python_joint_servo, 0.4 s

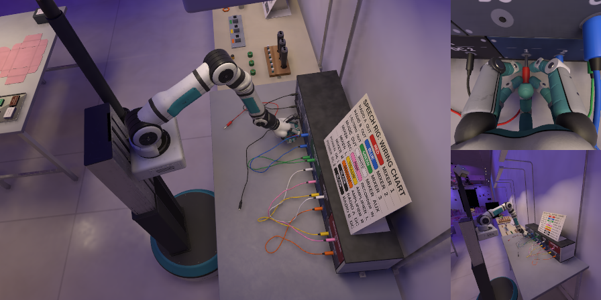R joints -11 63 101 -150 28 -48, 699 67 900, 66 -11 -75, -69 -49 -54, 24, tips 0 -24 147, 23 -8 147, 6 14 145, 12 -17 93, -14 -2 145. Torso joints 876. Base. Camera 301 -763 2225, 3 54 -84, 96 -24 -13
arm.servo_j([-0.193, 1.105, 1.761, -2.621, 0.481, -0.834])
arm.gripper.move(0.024)
arm.move_thumb(0.000, -0.024, 0.147)
arm.move_index(0.023, -0.008, 0.147)
arm.move_middle(0.006, 0.014, 0.145)
arm.move_ring(0.012, -0.017, 0.093)
arm.move_little(-0.014, -0.002, 0.145)
torso.move(0.876)
base.move(0.000, 0.000, 0.000)

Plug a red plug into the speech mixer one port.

arm.servo_j([-0.192, 1.108, 1.750, -2.616, 0.473, -0.842])
arm.gripper.move(0.009)
arm.move_thumb(0.000, -0.025, 0.147)
arm.move_middle(-0.003, 0.005, 0.139)
arm.move_little(-0.004, 0.004, 0.138)
